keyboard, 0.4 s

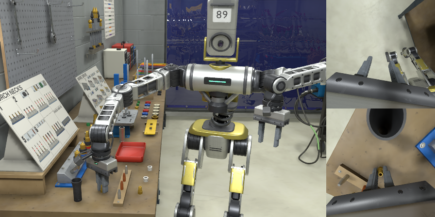R -210 604 1008, 0 100 0, -79 0 61, 15. L 380 436 1054, 0 100 0, -72 0 69, 47. Base. Camera 618, 0 29 96, 100 -1 0

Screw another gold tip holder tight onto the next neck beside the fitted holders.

R> r12 w1 q3 x15
